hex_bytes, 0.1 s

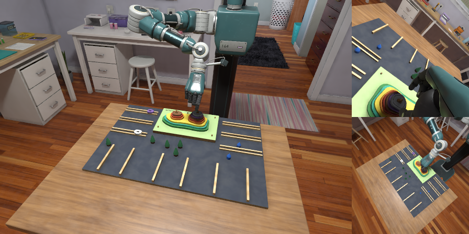R 95 536 797, -1 100 1, -22 1 -98, 26, tips 15 18 124, 15 75 125, 6 44 74, -10 40 66, -21 39 60. Camera 667, 0 60 80, 100 0 0

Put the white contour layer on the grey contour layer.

7BF81E7FC800800800C19800800800800800800800800800800800800800800800
